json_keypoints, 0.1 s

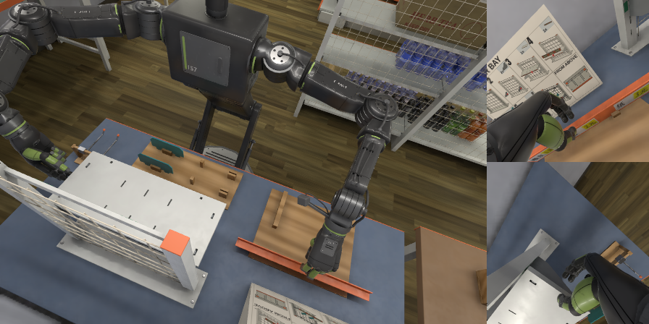R 547 -206 991, 1 92 -39, 4 -39 -92, 30, tips 15 24 124, 23 69 126, 6 69 126, -10 40 66, -22 40 59. L 481 504 894, 0 0 -100, -100 -1 0, 14, tips 16 -34 123, 23 -63 124, 6 -63 124, -10 -40 65, -22 -39 58. Base. Camera 734 313 1632, -55 -11 -83, -36 93 11
{"right": {"points": [545.9, -316.6, 1037.4, 545.7, -196.3, 1013.9, 547.9, -215.7, 967.8], "thumb": [15.0, 24.1, 124.3], "index": [23.3, 69.2, 125.9], "middle": [5.9, 69.3, 125.6], "ring": [-9.7, 39.8, 66.1], "little": [-21.7, 39.5, 59.3]}, "left": {"points": [480.9, 504.1, 1014.3, 464.0, 504.1, 894.3, 497.9, 504.5, 894.4], "thumb": [15.6, -33.8, 122.6], "index": [23.4, -62.5, 124.3], "middle": [6.0, -62.9, 124.0], "ring": [-9.6, -40.3, 65.0], "little": [-21.6, -39.1, 58.5]}, "base": [0.0, 0.0, 0.000]}

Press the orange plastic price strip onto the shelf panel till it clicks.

{"right": {"points": [545.8, -316.8, 1037.4, 545.6, -196.4, 1014.1, 547.8, -215.9, 967.7], "thumb": [15.2, 24.2, 124.3], "index": [23.1, 69.4, 125.9], "middle": [5.8, 70.2, 125.6], "ring": [-9.8, 39.7, 66.1], "little": [-21.3, 39.5, 58.7]}, "left": {"points": [483.7, 505.6, 1008.9, 472.7, 505.2, 889.0, 492.7, 505.4, 888.8], "thumb": [17.7, -52.8, 115.6], "index": [22.4, -52.5, 121.3], "middle": [6.0, -53.9, 119.9], "ring": [-9.6, -40.3, 62.1], "little": [-20.6, -40.1, 55.5]}}
